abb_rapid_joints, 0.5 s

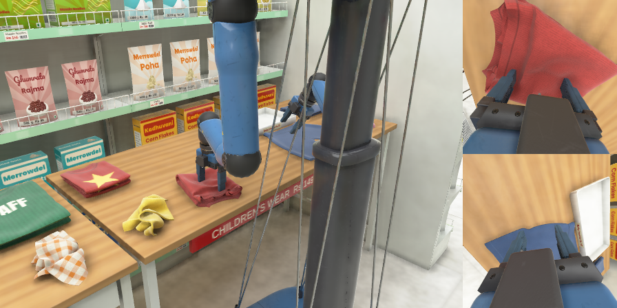R joints 29 -17 126 24 -89 -117, 398 -290 929, 47 20 -86, 88 -3 48, 60. L joints -17 -16 112 0 -96 118, 327 140 825, 0 0 -100, 98 19 0, 94. Torso joints 746. Base. Camera -702 770 1454, 75 -52 -40, -58 -82 -1
T_ROB_R: MoveAbsJ [29.1,-16.8,125.8,23.7,-88.9,-116.7], vmax, fine, tool0;
T_ROB_R: g_MoveTo 59.9;
T_ROB_L: MoveAbsJ [-17.0,-15.5,111.7,0.0,-96.1,117.8], vmax, fine, tool0;
T_ROB_L: g_MoveTo 93.6;
Set_torso [746.2];
Set_base [0.0,0.0,0.0];

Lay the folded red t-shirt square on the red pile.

T_ROB_L: MoveAbsJ [-17.5,-16.1,112.0,0.0,-96.2,122.7], vmax, fine, tool0;
Set_base [-0.1,0.1,0.0];
